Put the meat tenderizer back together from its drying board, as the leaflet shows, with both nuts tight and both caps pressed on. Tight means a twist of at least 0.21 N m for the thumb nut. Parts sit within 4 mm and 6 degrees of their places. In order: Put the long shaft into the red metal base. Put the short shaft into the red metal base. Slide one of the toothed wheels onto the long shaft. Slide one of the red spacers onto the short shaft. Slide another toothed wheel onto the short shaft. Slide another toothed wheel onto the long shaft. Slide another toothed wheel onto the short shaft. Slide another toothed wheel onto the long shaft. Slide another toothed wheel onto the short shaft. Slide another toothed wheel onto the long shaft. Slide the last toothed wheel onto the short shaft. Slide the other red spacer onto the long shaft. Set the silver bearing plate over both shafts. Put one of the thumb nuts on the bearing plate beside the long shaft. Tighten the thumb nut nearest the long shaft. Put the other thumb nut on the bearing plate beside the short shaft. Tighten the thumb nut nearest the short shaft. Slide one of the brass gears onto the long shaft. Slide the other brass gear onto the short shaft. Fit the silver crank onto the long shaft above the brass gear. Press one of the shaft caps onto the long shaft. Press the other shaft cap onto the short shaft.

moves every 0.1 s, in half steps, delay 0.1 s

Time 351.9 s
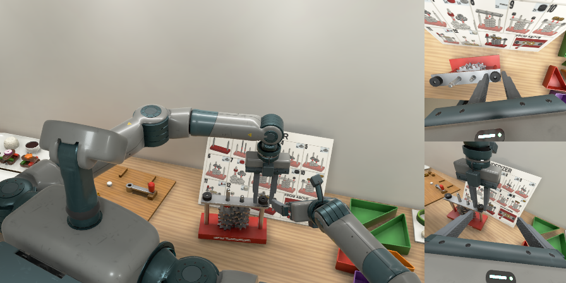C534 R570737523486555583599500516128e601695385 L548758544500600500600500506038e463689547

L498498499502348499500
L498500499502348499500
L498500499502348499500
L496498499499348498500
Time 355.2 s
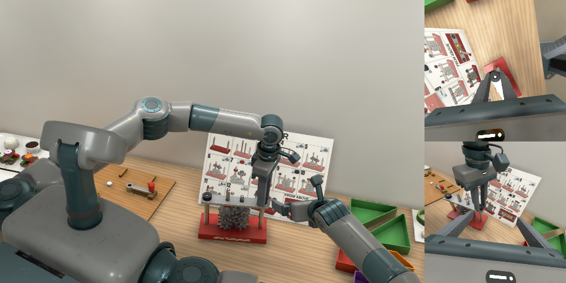C534 R570737523486555583599500516128e601695385 L548758546500600500457500410028e463683546

hold
L496496499500500500504
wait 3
L496498499500516500500
L496498499500536500500
L496498499500574500500
L496498499500608500500
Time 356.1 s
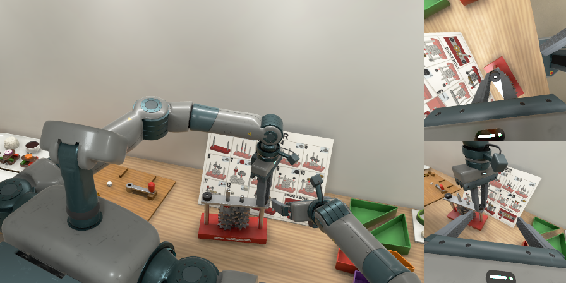C534 R570737523486555583599500516128e601695385 L548758546500600500448500415028e463683546

L496498499500634500500
L496498499500646500500
L496498499500650500500
L494498500500652500500
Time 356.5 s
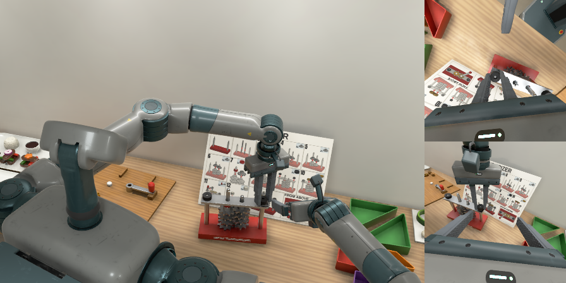C534 R570737523486555583599500516128e601695385 L549758545500600500405500468028e463684546

L494498500500652500500
L494498500500652500500
L494498500501652502500
L493498498501652502500
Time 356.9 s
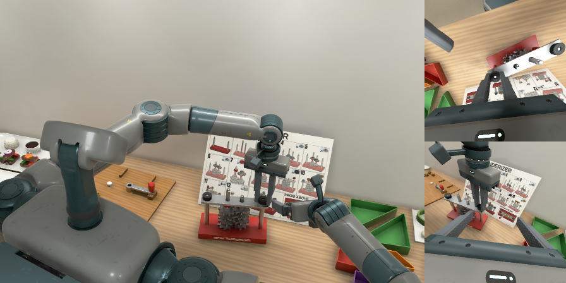C534 R570737523486555583599500516128e601695385 L549758545500600500412500547028e462686547

L493498498501652502500
L493496498500652500500
L494498500500652500500
L494498500500652500500
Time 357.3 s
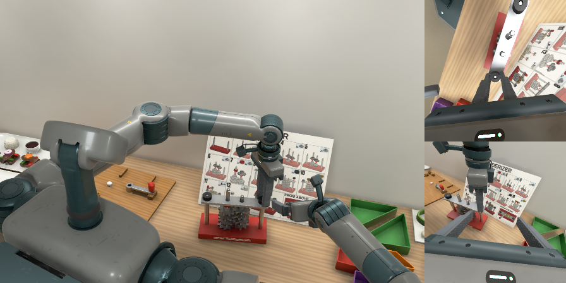C534 R570737523486555583599500516128e601695385 L549758544500600500474500597028e463687547

L494496500501652502500
L496496499501652502500
L498496499500652500500
L498496499500652500500
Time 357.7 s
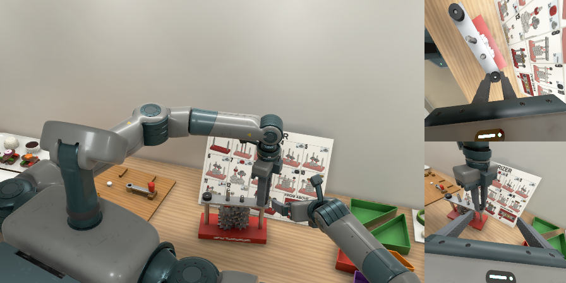C534 R570737523486555583599500516128e601695385 L548758544500600500553500585027e463689547

L498496499500652500500
L498496499500652500500
L496496499500652500500
L496496499500652500500
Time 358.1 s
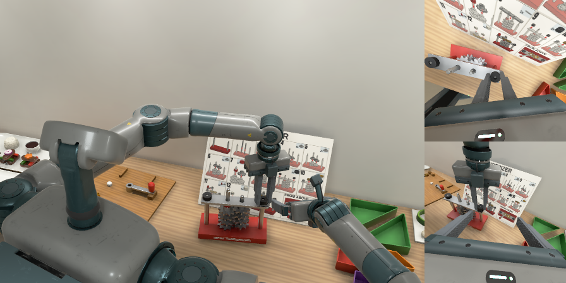C534 R570737523486555583599500516128e601695385 L548758544500600500598500519027e463689547

L496496499500652500500
L496496499500652500500
L494496500500652500500
L494496500500648500500
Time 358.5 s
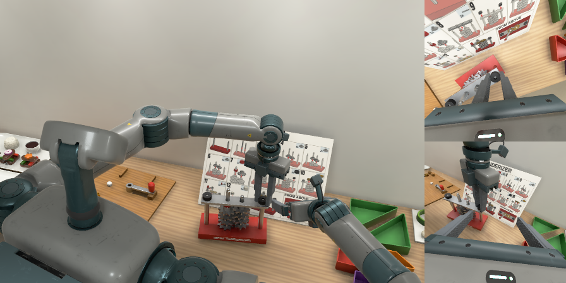C534 R570737523486555583599500516128e601695385 L548758545500600500581500441027e463690547

L493498498500622500500
L493498498500590500500
L493498498500554500500
hold
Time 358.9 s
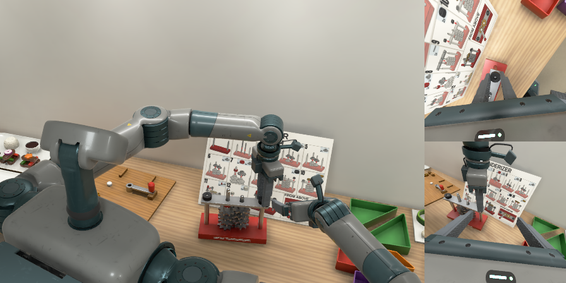C534 R570737523486555583599500516128e601695385 L548758545500600500529500404027e463691547

hold
hold
hold
hold
L492498500500500500515
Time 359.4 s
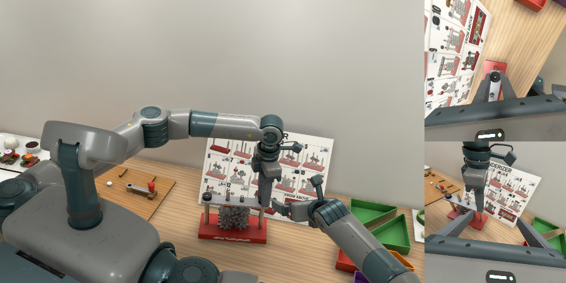C534 R570737523486555583599500516128e601695385 L548758545500600500521500402027e463691547

L492498500500500500511
hold
L498498499
hold
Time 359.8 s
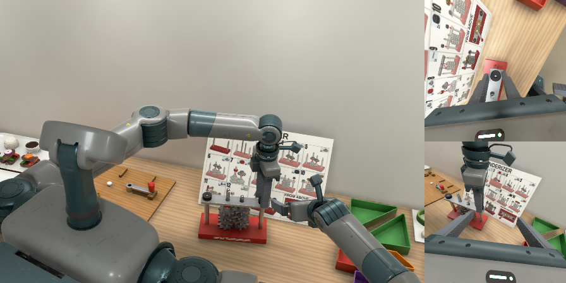C534 R570737523486555583599500516128e601695385 L547758546500600500521500402038e462691547

hold
hold
hold
hold
L496496499500484500500
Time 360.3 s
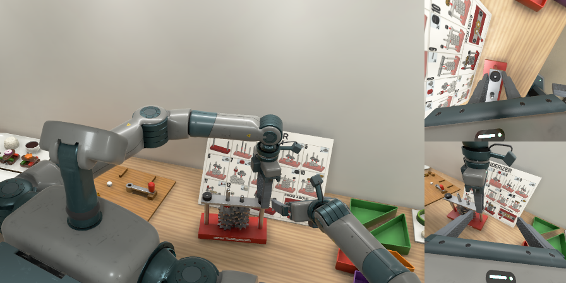C534 R570737523486555583599500516128e601695385 L548758545500600500521500402038e462691547

L498498499500464500500
L498498499500426500500
L498498499500390500500
L498498499500366500500
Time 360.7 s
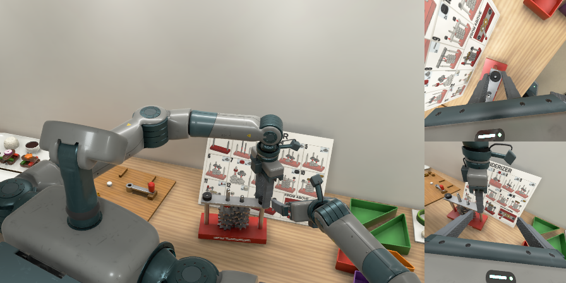C534 R570737523486555583599500516128e601695385 L548758545500600500543500410038e463691547

L498496499500354500500
L498498499500350500500
L498498499500348500500
L498498501500348500500
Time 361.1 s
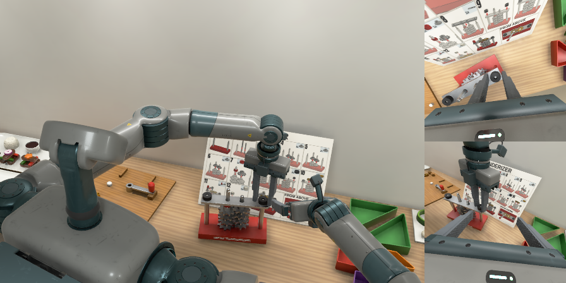C534 R570737523486555583599500516128e601695385 L548758545500600500594500466038e463690547

L498496501502348499500
L498496501502348499500
L496498499502348499500
L496498499499348498500
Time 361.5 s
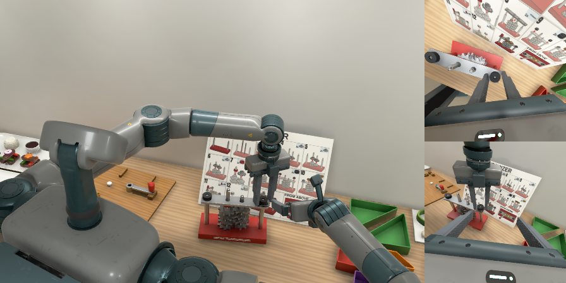C534 R570737523486555583599500516128e601695385 L548758544499600501589500546038e463689546

L496498499499348498500
L496498499499348498500
L495498497500348500500
L495498497500348500500
